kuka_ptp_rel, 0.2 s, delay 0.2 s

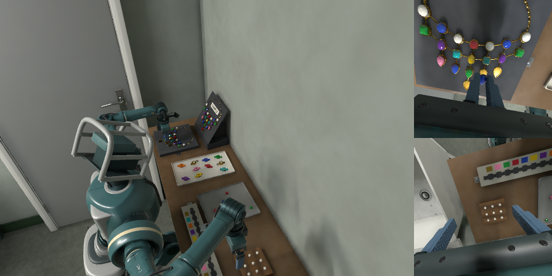R joints -10 123 30 112 -53 92 -145, 353 -326 237, 0 0 -100, 0 100 0, 110. L joints 76 106 -77 103 -86 89 -2, 288 563 62, 1 0 -100, -1 -100 0, 13. Torso joints 256. Base. Camera 157 -792 1124, 21 75 -63, 95 -31 -5

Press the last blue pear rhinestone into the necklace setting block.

L: PTP_REL {A1 -0.56, A2 -0.08, A3 -0.86, A4 -0.04, A5 -0.19, A6 -1.39, A7 -0.01}
L: GRIP(0.0)
